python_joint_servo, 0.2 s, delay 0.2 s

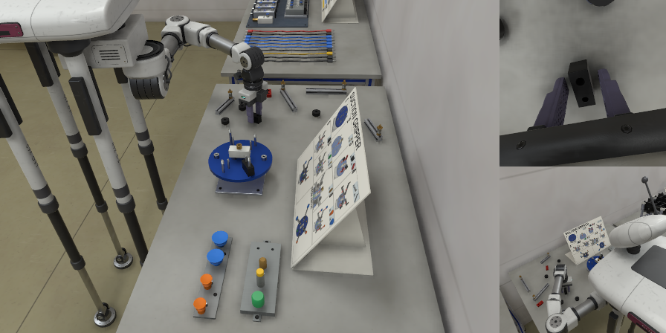R joints -89 93 91 135 88 87 -10, 556 124 20, 0 0 -100, 59 81 0, 38. Torso joints 608. Base. Camera 607 -1133 820, -5 77 -63, 100 2 -5
arm.servo_j([-1.554, 1.631, 1.580, 2.360, 1.533, 1.522, -0.175])
arm.gripper.move(0.038)
torso.move(0.608)
base.move(0.000, 0.000, 0.000)

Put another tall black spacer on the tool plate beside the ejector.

arm.gripper.move(0.000)
